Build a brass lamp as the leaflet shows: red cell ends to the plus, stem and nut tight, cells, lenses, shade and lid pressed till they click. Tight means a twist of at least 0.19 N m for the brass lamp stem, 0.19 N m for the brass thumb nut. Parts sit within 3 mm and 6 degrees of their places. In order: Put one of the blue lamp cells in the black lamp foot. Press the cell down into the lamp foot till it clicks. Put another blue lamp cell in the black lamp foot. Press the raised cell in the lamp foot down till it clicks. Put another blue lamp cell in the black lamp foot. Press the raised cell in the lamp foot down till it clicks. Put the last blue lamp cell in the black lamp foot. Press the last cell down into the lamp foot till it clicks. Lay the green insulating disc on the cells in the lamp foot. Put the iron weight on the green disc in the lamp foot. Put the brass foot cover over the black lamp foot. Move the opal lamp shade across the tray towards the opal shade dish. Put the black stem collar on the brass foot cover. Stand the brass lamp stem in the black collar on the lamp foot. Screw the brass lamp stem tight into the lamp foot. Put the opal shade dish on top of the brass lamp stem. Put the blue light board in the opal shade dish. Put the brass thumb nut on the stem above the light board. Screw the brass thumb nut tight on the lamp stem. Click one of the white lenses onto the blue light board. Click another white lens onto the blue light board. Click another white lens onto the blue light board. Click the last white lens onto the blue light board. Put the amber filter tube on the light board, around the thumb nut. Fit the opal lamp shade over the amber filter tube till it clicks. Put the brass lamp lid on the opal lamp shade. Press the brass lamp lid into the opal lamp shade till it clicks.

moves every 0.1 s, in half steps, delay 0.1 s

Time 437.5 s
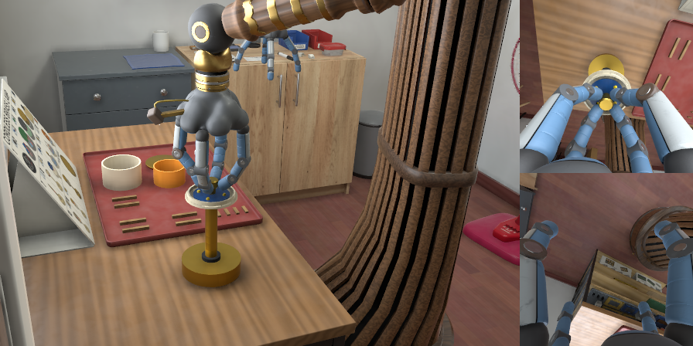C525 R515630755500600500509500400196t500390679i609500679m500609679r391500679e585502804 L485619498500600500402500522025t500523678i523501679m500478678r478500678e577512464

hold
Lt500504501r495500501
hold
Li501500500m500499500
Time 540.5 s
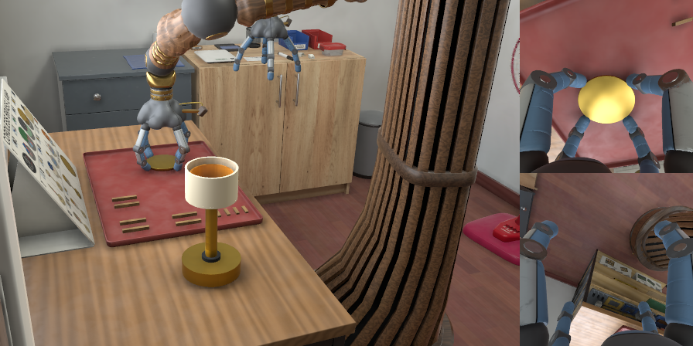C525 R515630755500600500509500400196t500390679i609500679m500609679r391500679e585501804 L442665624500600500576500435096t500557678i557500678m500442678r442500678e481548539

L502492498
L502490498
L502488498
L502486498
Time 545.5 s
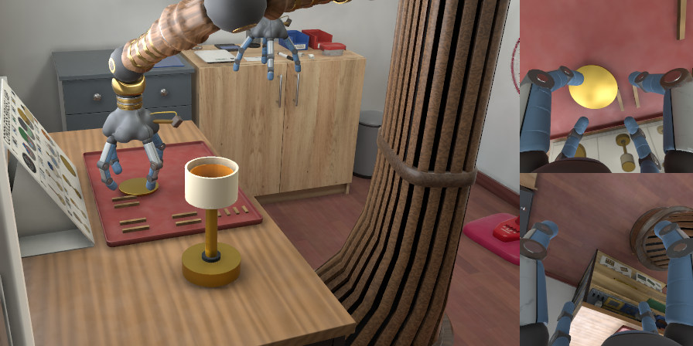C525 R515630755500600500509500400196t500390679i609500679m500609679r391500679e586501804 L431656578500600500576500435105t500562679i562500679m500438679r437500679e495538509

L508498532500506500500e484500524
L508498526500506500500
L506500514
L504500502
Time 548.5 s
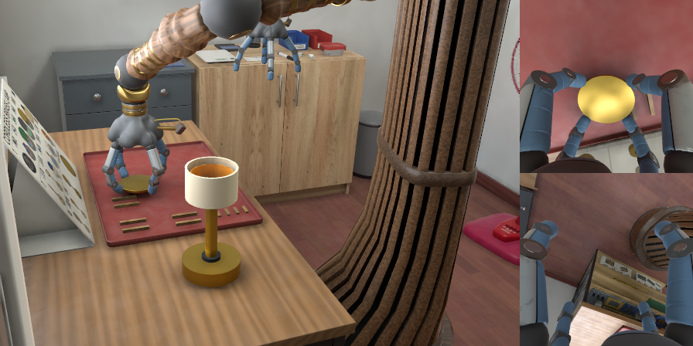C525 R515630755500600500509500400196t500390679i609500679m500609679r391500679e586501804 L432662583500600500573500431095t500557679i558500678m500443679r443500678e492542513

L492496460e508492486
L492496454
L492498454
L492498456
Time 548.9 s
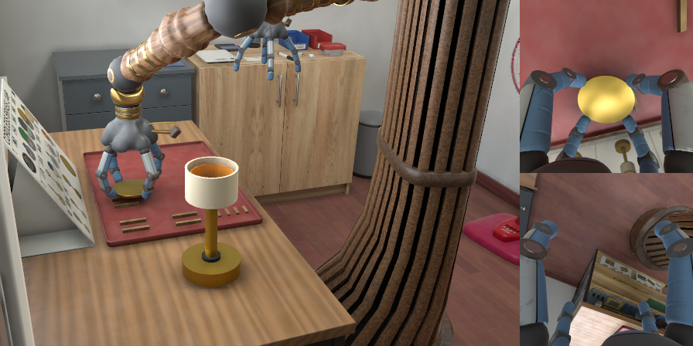C525 R515630755500600500509500400196t500390679i609500679m500609679r391500679e586501804 L430661574500600500573500431095t500557679i558500678m500443679r443500678e495540509

L494500462
L496502470
L498506482
L500506492
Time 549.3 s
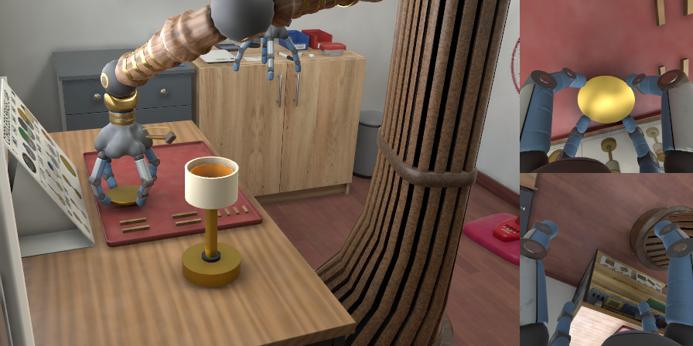C525 R515630755500600500509500400196t500390679i609500679m500609679r391500679e586501804 L428662566500600500573500431095t500557679i558500678m500443679r443500678e498541506

L502506498
hold
hold
hold
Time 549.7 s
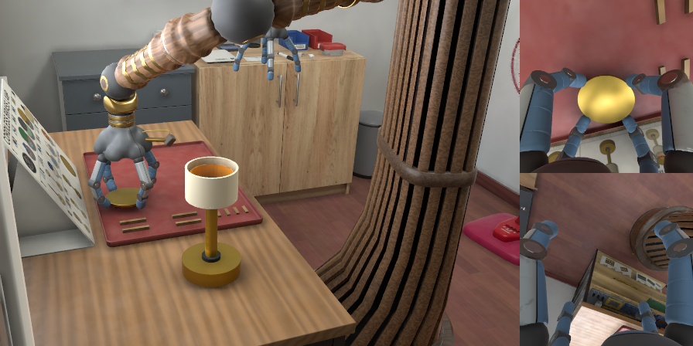C525 R515630755500600500509500400196t500390679i609500679m500609679r391500679e586501804 L428663566500600500573500431095t500557679i558500678m500443679r443500679e498542506

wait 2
L502500498t500498500i497500500m501503500r502500500
L502502498t500499500i499500500m500501500r501500500
L502504498t500501500i501500500m500499500r499500500
L502504498t500498500i499500500m500502500r502500500
Lt500494499i493500499m500507499r507500499
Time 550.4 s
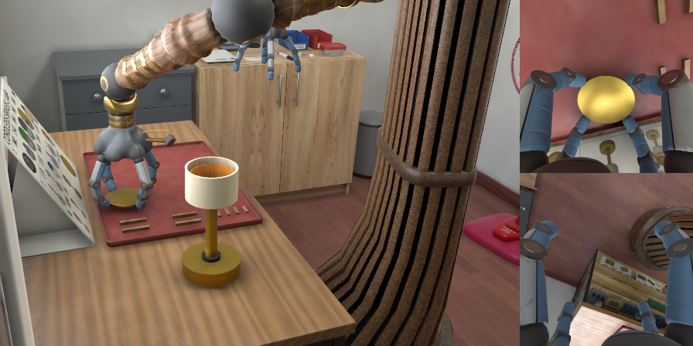C525 R515630755500600500509500400196t500390679i609500679m500609679r391500679e586501804 L428663566500600500573500431096t500558679i558500678m500442679r442500679e498542506

Lt500491498i488500498m500512498r512500498
Lt500491497i487500497m500514497r513500497
Lt500491498
hold
L502498498
L502496498i488500498e494494506
L502490498
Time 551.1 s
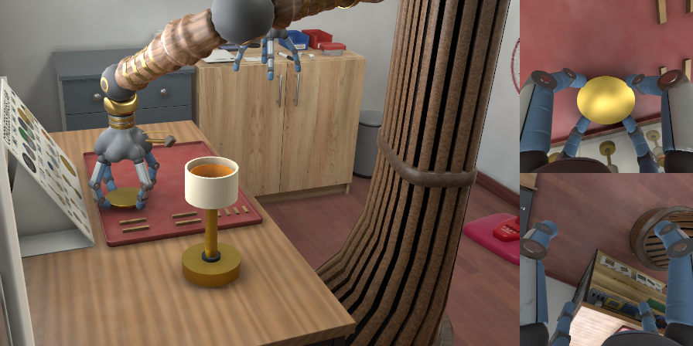C525 R515630755500600500509500400196t500390679i609500679m500609679r391500679e586501804 L428664566500600500573500431094t500556679i557500678m500443679r444500679e498543506

L502470498
L502450498
L502426500e502456490
L504408498e504444488
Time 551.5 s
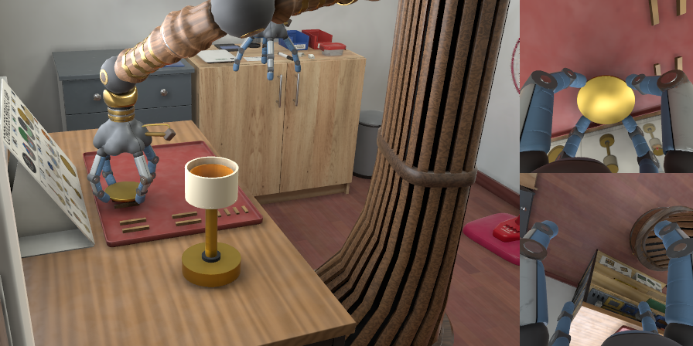C525 R515630755500600500509500400196t500390679i609500679m500609679r391500679e586501804 L428658566499600500573500431094t500556679i557500678m500443679r444500679e498538505

L506400494e510440484
Re492502502 L508400490e514442482
L520406478500498498500e524444474
L530412462e534446466
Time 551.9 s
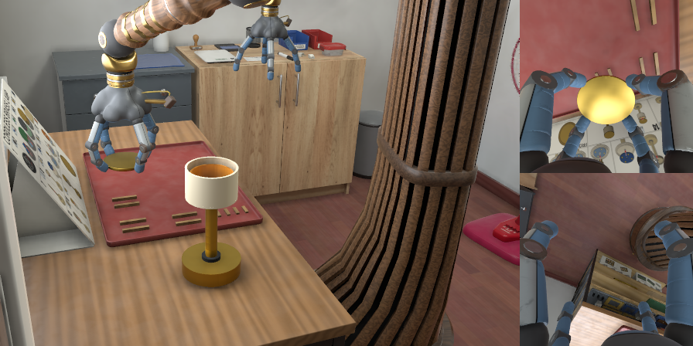C525 R515630755500600500509500400196t500390679i609500679m500609679r391500679e586501804 L429637565499600500573501431094t500556679i557500678m500443679r444500679e501524501

L542422448e548450456
L552438436502498498500e560452450
L558454428
L562462424
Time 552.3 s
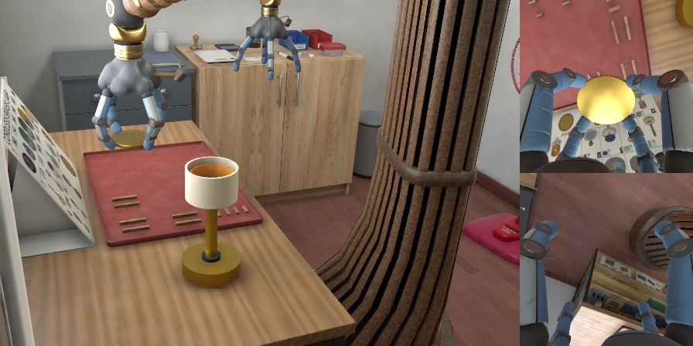C525 R515631755500600500509500400196t500390679i609500679m500609679r391500679e586501804 L437620555499600500574501433094t500556679i557500678m500443679r444500679e512512491

L564466424500498498500e574472452
L562466424e578466456
L562466424e578468462
L562466424500498498500e582470464
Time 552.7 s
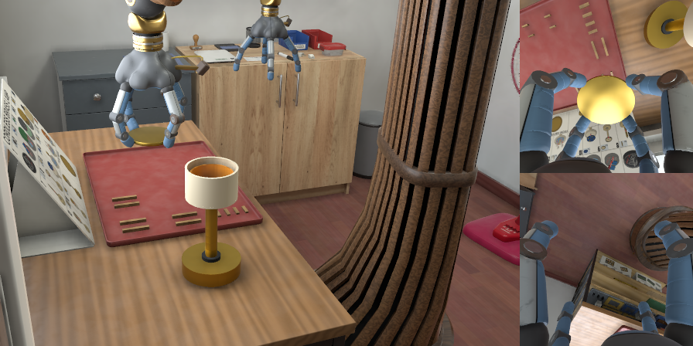C525 R515630755500600500509500400196t500390679i609500679m500609679r391500679e586501804 L451612538499600500574501433094t500556679i557500678m500443679r444500679e530505480

L564466424e584472468
L562466424e586474472
L562468424500498500500e584476478
L562468424e586476482
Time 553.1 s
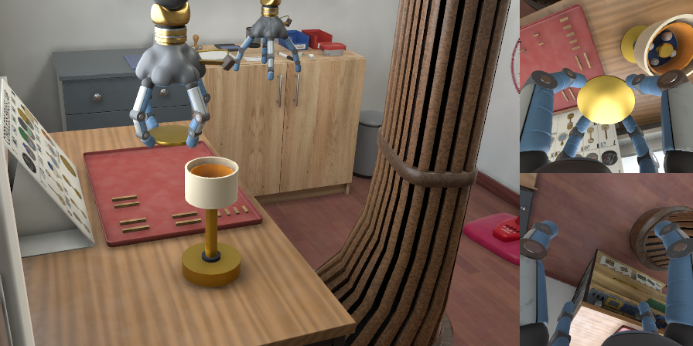C525 R515630755500600500509500400196t500390679i609500679m500609679r391500679e586501804 L465604522499600500575501434094t500556679i557500678m500443679r444500679e550498472

L564470426e586478486
L564478426500498498500e580486490
L556504432e566500490
L546530444
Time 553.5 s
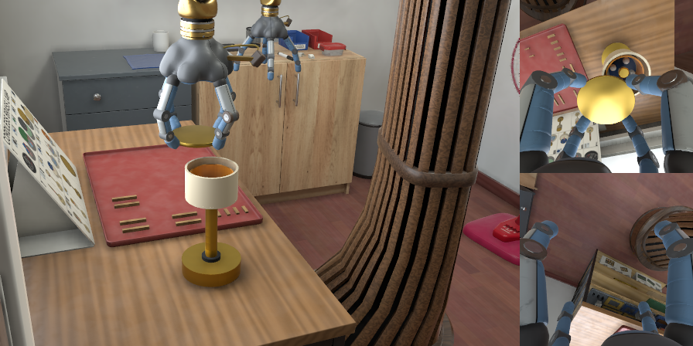C525 R515630755500600500509500400196t500390679i609500679m500609679r391500679e585501804 L478598505499600500576501435094t500556679i557500678m500443679r444500679e571493469

L526544468
L510542490
L502524502
L502506502
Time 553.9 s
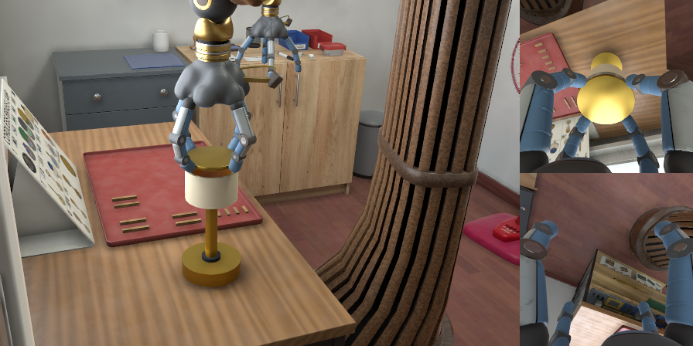C525 R515630754500600500509500400196t500390679i609500679m500609679r391500679e585501804 L485607497500600501576501435094t500556679i557500678m500443679r444500679e577498467

hold
hold
hold
hold
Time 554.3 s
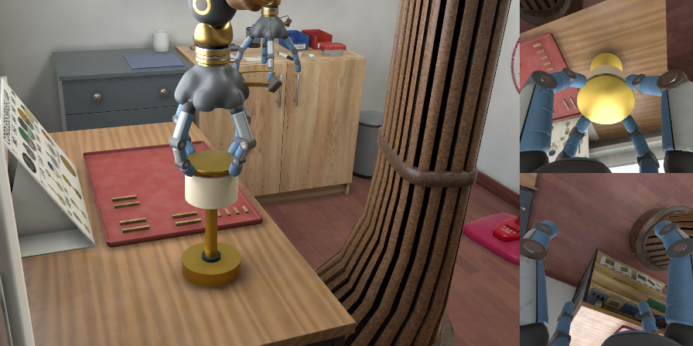C525 R515630755500600500509500400196t500390679i609500679m500609679r391500679e585501804 L485608498500600500576500435094t500556679i557500678m500443679r444500679e577499467

Lt500491498i486499497m501514497r513499497
L500500502
L500502502
L502506500
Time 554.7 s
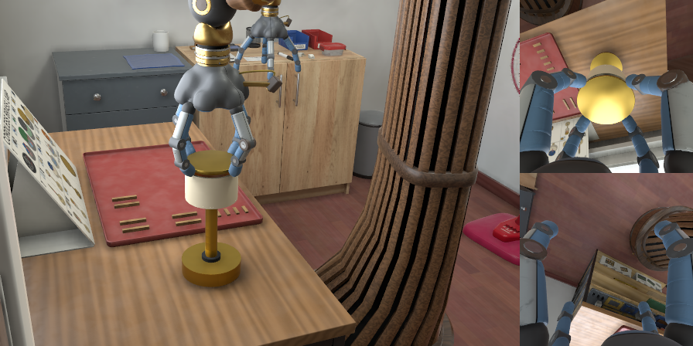C525 R515630755500600500509500400196t500390679i609500679m500609679r391500679e585501804 L484608498500600500576500435094t500556679i557500678m500443679r444500679e577499467

L504506500
L502506500
L502504500
Lt500493499i489500498m500511498r510500498
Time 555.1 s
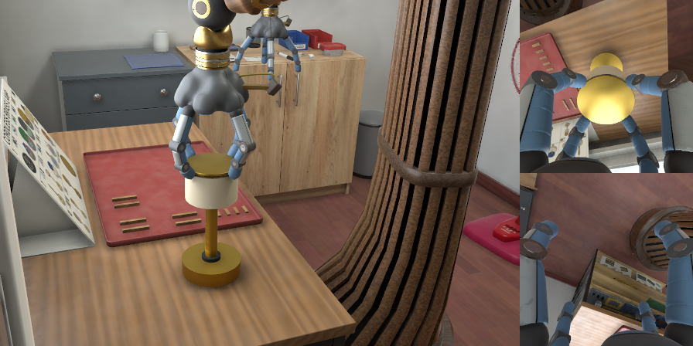C525 R515630755500600500509500400196t500390679i609500679m500609679r391500679e585501804 L484609498500600500576500435094t500556679i557500678m500443679r444500679e576500466

Lt500498499i496500499m500504499r503500499
Lt500501500i501500500m500499500r499500500
Lt500501500i501500500m500499500r499500500
Lt500502500i502500500m500498500r498500500
Lt500502500i502500500m500498500r498500500
Lt500505500i505500500m500495500r495500500
Li504500500m500496500
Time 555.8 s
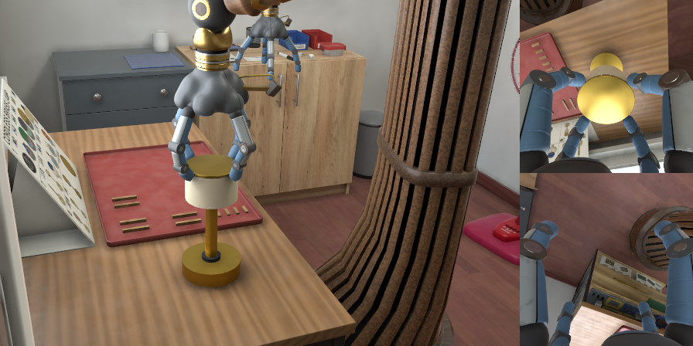C525 R515630755500600500509500400196t500390679i609500679m500609679r391500679e585501804 L484610498500600500576500435100t500560679i560500679m500440679r441500679e576500466

hold
Lr498500500
Lt500501500
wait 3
L502490500e496488504
L502482500
